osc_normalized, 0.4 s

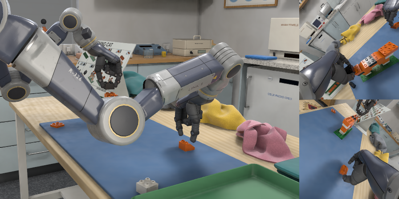R 577 -131 52, 0 0 -100, 3 100 0, 25, tips 15 19 125, 15 75 126, 7 43 75, -10 40 66, -21 39 59. L 492 195 144, 1 1 -100, -99 17 -1, 15, tips 15 -27 124, 15 -68 125, 6 -45 63, -10 -43 56, -22 -42 51. Base. Camera 44 -829 338, 50 84 -22, 86 -51 2

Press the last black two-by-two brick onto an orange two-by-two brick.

[0.000, 0.000, 0.000, 0.000, 0.000, 0.000, 0.47, 0.000, 0.000, 0.000, 0.000, 0.000, 0.000, 0.000, 0.000, 0.000, 0.000, 0.000, 0.000, 0.000, 0.000, 0.000, 0.000, -0.007, -0.012, 0.000, 0.000, 0.000, 0.99, 0.000, 0.000, 0.000, 0.000, 0.000, 0.000, 0.000, 0.000, 0.000, 0.000, 0.000, 0.000, 0.000, 0.000, 0.000, 0.000, 0.000, 0.000]
